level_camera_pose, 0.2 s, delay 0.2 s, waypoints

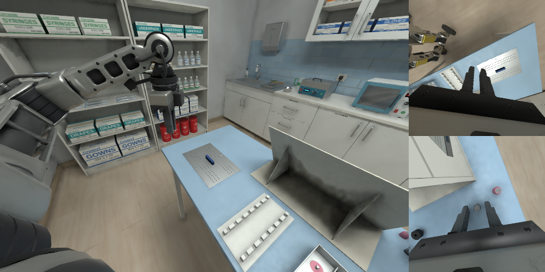R 628 501 149, -10 95 28, 94 -1 35, 36. L -103 213 370, 0 100 0, 12 0 99, 14. Base. Camera 534, 0 55 83, 100 0 0
R657625287490595528594499535036 L474553342500600500512500599014 B500500500

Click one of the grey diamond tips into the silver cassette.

R657628287489596527593500535036 L474553342500600500513500599014
